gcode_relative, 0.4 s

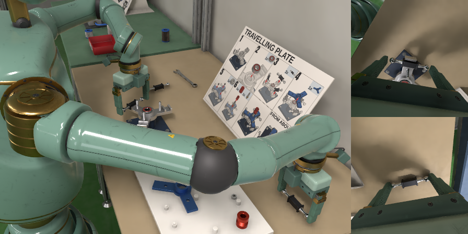R 606 -389 7, 0 0 -100, 0 -100 0, 99. L 358 125 62, 0 0 -100, 89 46 0, 110. Base. Camera 107 -796 640, 33 76 -56, 92 -40 0

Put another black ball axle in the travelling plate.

T1 G91 G1 X-8.4 Y4.4 Z46.3 A0.0 B0.0 C1.4 S96.0
T2 G91 G1 X0.7 Y2.1 Z27.8
